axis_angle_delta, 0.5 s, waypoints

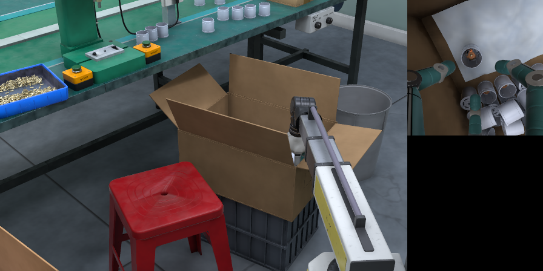R 135 -686 385, 12 1 -99, 17 -99 1, 64, tips 0 -40 146, 35 20 147, -34 20 147. Camera 338 959 1513, 5 -86 -51, -100 -4 -2

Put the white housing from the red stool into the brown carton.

position: 0.0 0.0 12.8; gripper: 6.4; thumb: 0.0 0.1 0.0; index: 0.0 0.0 0.0; middle: 0.0 0.0 0.0
